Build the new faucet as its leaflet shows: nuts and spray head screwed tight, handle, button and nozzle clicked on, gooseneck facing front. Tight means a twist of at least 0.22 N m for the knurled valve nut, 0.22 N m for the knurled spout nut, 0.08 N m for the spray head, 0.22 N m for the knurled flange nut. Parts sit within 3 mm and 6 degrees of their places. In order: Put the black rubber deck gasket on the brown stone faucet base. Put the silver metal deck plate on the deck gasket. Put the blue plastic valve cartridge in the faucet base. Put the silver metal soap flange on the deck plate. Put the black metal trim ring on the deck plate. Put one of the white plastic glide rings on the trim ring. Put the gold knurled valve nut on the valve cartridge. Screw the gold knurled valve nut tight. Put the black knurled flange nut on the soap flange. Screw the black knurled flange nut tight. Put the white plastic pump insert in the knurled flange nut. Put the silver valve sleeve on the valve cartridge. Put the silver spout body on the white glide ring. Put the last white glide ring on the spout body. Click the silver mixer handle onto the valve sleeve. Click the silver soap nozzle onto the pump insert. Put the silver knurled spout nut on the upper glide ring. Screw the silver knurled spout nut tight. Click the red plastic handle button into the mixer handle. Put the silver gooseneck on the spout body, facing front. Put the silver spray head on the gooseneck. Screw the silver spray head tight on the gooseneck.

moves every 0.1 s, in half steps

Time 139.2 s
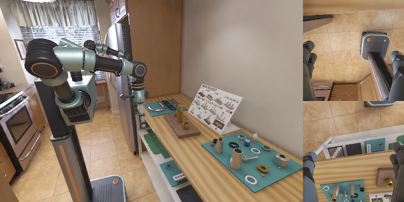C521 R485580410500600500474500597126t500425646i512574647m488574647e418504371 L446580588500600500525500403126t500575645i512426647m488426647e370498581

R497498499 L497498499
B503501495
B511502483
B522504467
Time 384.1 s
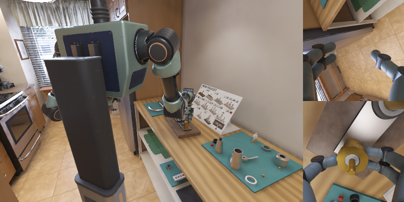C521 R560636488498600499567501574039t500469630i512526631m488525631e527572416 L423613533516572568478570432060t500539645i512462647m488462646e372572425

R498500496498584501500
R498500496499584498500
R498498496499584498500
R499498498498582501500
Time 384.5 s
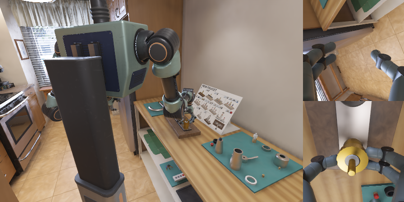C521 R560636488499600499596501530039t500469630i512526631m488525631e527572416 L423613533516572568478570432060t500539645i512462647m488462646e372572425

R499498498498584501500t500505498i500495498m500495498
R499498498500584500500
R498498496500584500500
R498498496500584500500
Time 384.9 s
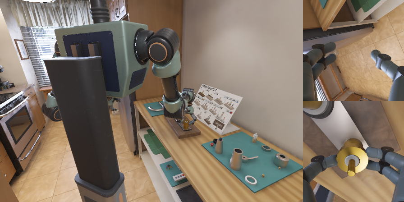C521 R560636488498600500595502470039t500469630i512525631m488525631e527572416 L423613533516572568478570432060t500539645i512462647m488462646e372572425

R499498498500568500500
R499498498500538500500
hold
hold
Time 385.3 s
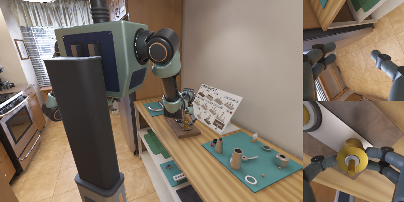C521 R560637488498600500581502442039t500469630i512525631m488525631e527572415 L423613533516572568478570432060t500539645i512462647m488462646e372572425

Rt500504499i500496499m500496499
Rt500502500i500499500m500498500
Rt500499500i500501500m500501500
Rt500498500i500502500m500502500
Rt500496500i500503500m500504500
Rt500496502i500504500m500504500
Ri500507502m500507502
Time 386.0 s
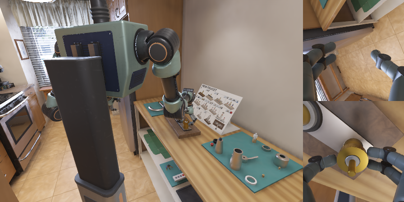C521 R560636488498600500582502442048t500464631i512529631m488529631e527572415 L423613533516572568478570432060t500539645i512462647m488462646e372572425

Rt500499501i500505502
Rt500501500
hold
hold
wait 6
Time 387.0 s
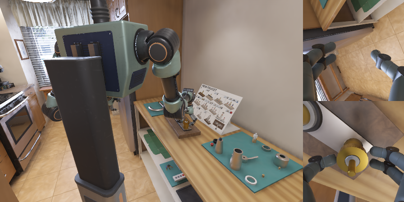C521 R560636488498600500582502442052t500465632i512533633m488534633e527572415 L423613533516572568478570432060t500539645i512462647m488462646e372572425

R499498498508500499500i500501500
R497498499514492498500
R497498499512458497500
R499498498507420495500
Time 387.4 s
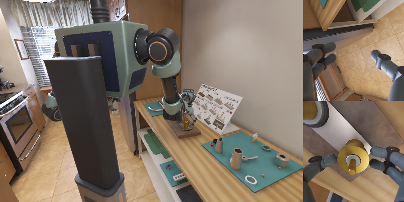C521 R559636488499600507591504460052t500465632i512534633m488534633e527574412 L423613533516572568478570432060t500539645i512462647m488462646e372572425

R499498498502400495500
R500500500501396493500
R500498500501396493500
R499498498501396493500
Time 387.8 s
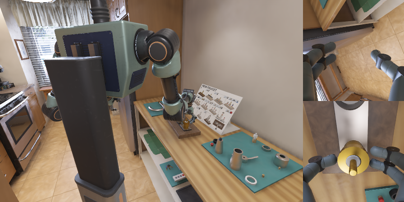C521 R559637488498600507594499533052t500465632i512534633m488534633e527574412 L423613533516572568478570432060t500539645i512462647m488462646e372572425

R498498496501396493500
R498498496501396493500
R499498498501394493500
R499498498502394495500
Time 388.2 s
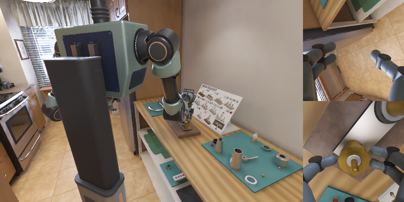C521 R559636488499600506547495588052t500465632i512534633m488534633e527574412 L423613533516572568478570432060t500539645i512462647m488462646e372572425

R501500497502394495500
R501500497503394492500
R502498499503394492500
R499498498501398493500
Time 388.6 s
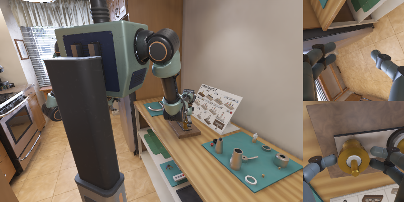C521 R559637488498600507473493596052t500465632i512534633m488534633e527574412 L423613533516572568478570432060t500539645i512462647m488462646e372572425

R499498498501396493500
R499498498501394493500
R499498498501394493500
R501498497501394493500
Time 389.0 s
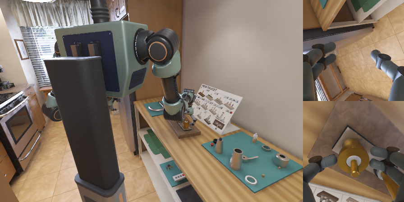C521 R559637488498600507420495560052t500465632i512534633m488534633e527574412 L423613533516572568478570432060t500539645i512462647m488462646e372572425

R499498498501394493500
R499496498503396492500
R499498498503394492500
R499498498501396493500
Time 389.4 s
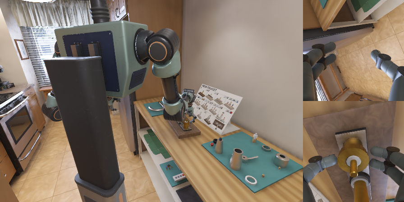C521 R559637488499600507402500479052t500465632i512534633m488534633e527574412 L423613533516572568478570432060t500539645i512462647m488462646e372572425

R499498498501394493500
R499498498500402494500
R499500498494438496500
R500498500488474496500
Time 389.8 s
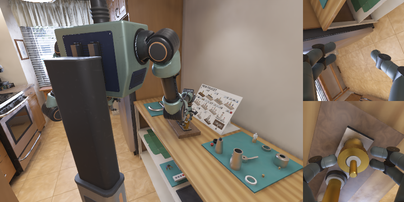C521 R559637488499600505427502431052t500465632i512534633m488534633e527573413 L423613533516572568478570432060t500539645i512462647m488462646e372572425

R500498500490494498500
R499498498
hold
hold
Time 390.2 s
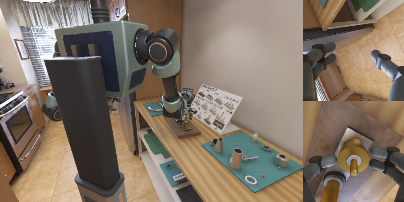C521 R559637488500600500429500429052t500465632i512534633m488534633e527572416 L423613533516572568478570432060t500539645i512462647m488462646e372572425

Rt500505498i500496498m500496498
Ri500495498m500495498
Ri500495498
Rt500498501i500496499m500497499
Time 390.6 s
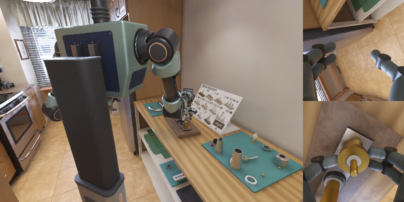C521 R559637488500600500429500429043t500469630i512529631m488529631e527572416 L423613533516572568478570432060t500539645i512462647m488462646e372572425

Rt500497501i500494499m500494499
Ri500495500
R499498498499508498500i500500499m500495500
R502498499499546498500t500502499i500499499m500499499
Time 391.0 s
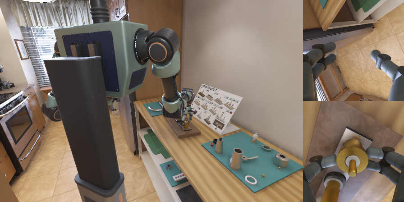C521 R559637488500600500426500433043t500466631i512527631m488525631e526572416 L423613533516572568478570432060t500539645i512462647m488462646e372572425

R503498501500584500500t500506498i500497498m500497498
R503498501500608500500t500509497i500494498m500495497
R502498499500612500500m500494497
R502498499502610499500t500508497i500492498m500491498
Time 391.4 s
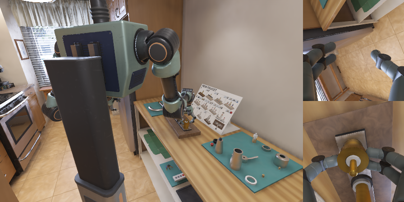C521 R559637488500600500400500502039t500470630i512526630m488526630e527572416 L423613533516572568478570432060t500539645i512462647m488462646e372572425

R501498497502610499500
R501498497500610500500
R501498497500610500500i500492498
R501498497500612500500
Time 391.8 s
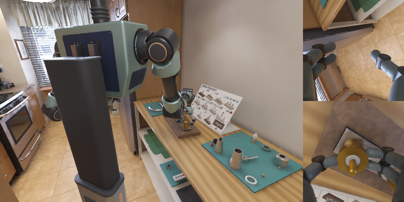C521 R559637488500600500432500573039t500470630i512526630m488525631e527572416 L423613533516572568478570432060t500539645i512462647m488462646e372572425

R500498496500610500500
R500498496500612500500
R500500496500610500500
R498500496500612500500
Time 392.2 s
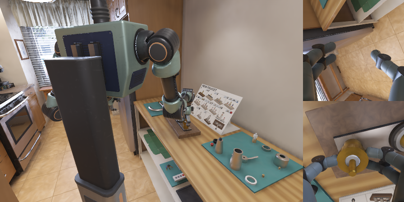C521 R559637488500600500505500600039t500470630i512526630m488525631e527573415 L423613533516572568478570432060t500539645i512462647m488462646e372572425

R498498496500614500500
R498498496498612501500
R498498496501604502500
R498498496500564500500
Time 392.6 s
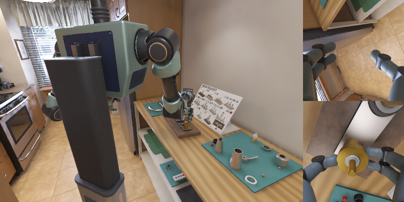C521 R560637488500600500572500570039t500470630i512526631m488525631e527573415 L423613533516572568478570432060t500539645i512462647m488462646e372572425

R498498496500526500500
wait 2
Rt500506498i500494498m500494498
Rt500502499i500498499m500498499
Rt500499500i500501500m500501500
Rt500498500i500502500m500502500
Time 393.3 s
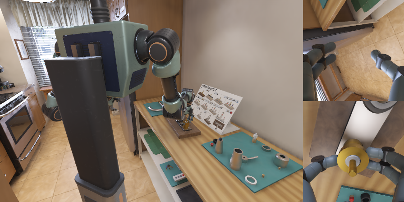C521 R560637488500600500575500566040t500469630i512526631m488526631e526573415 L423613533516572568478570432060t500539645i512462647m488462646e372572425

Rt500496500i500503500m500503500
Rt500495501i500504500m500504500
Rt500496502i500507503m500508502
Rt500498502m500506502
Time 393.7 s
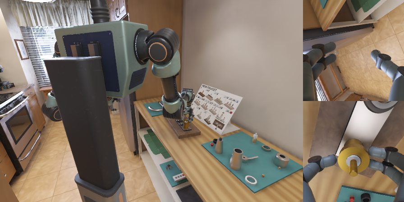C521 R559637488500600500575500566051t500464631i512532632m488532632e526573415 L423613533516572568478570432060t500539645i512462647m488462646e372572425

R500498500t500500501i500503502
Rm500501501
R499498498500492500500
R499498498500460500500
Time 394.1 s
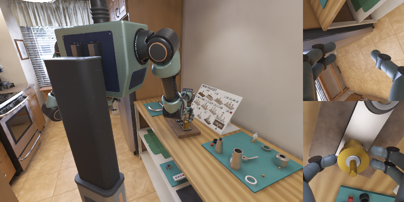C521 R559637488500600500572500570053t500465632i512534633m488535633e526573415 L423613533516572568478570432060t500539645i512462647m488462646e372572425

R499498498500424500500
R499498498500406500500
R499498498500402500500
R499498498500402500500
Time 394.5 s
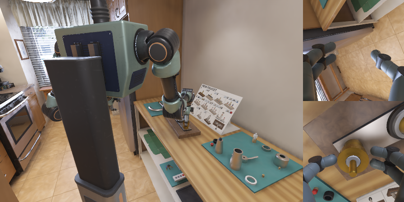C521 R559637488500600500513500599053t500465632i512534633m488534634e526573415 L423613533516572568478570432060t500539645i512462647m488462646e372572425

R501498497500402500500
R501498497500402500500
R501498497500400500500
R499498498500400500500
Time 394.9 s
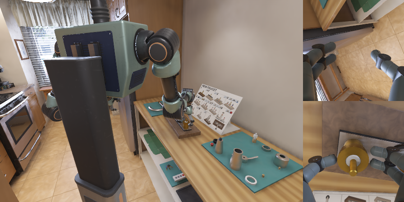C521 R559637488500600500453500588053t500465632i512534633m488534634e527573416 L423613533516572568478570432060t500539645i512462647m488462646e372572425

R501498497500402500500
R501498497500402500500
R501498497500402500500
R499500498500400500500
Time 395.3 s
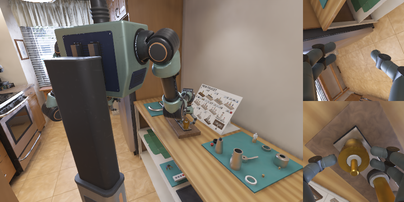C521 R559637488500600500407500536053t500465632i512534633m488534634e527572416 L423613533516572568478570432060t500539645i512462647m488462646e372572425

R499500498500402500500
R499498498500402500500
R499498498500402500500
R499498498500402500500
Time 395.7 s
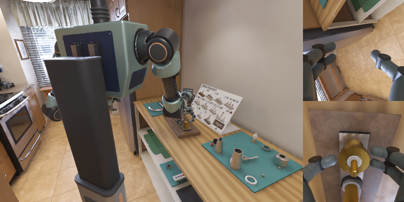C521 R559637488500600500410500457053t500465632i512534633m488534634e527572416 L423613533516572568478570432060t500539645i512462647m488462646e372572425

R499498498500408500500
R499498498500442500500
R499498498500476500500
hold
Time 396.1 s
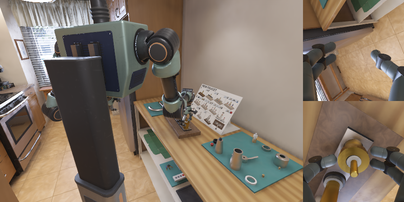C521 R559637488500600500430500429053t500465632i512534633m488534634e527572416 L423613533516572568478570432060t500539645i512462647m488462646e372572425

hold
Rt500505497i500496497m500496497
Rt500506497i500495497m500495497
Rt500505498
Ri500496499m500496499
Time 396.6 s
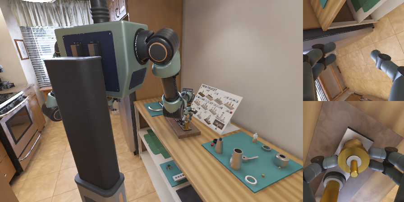C521 R559637488500600500430500429044t500469629i512530631m488530631e527572416 L423613533516572568478570432060t500539645i512462647m488462646e372572425

Rt500496502i500495500m500495500
Ri500495500m500495500
R501498497502508499500t500503500i500501500m500500499
R502498499502544499500t500508497i500499499m500499499
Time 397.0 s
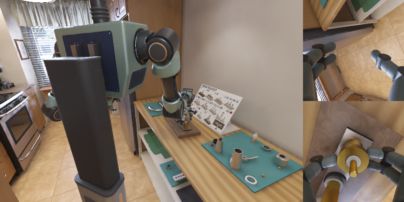C521 R559637488500600500426500433042t500468631i512527631m488528631e527572416 L423613533516572568478570432060t500539645i512462647m488462646e372572425

R502498499500584500500t500512496i500497498m500496498
R499498498500608500500t500510496i500493498m500494498
R497498499500610500500i500493498m500493498
R497498497500610500500
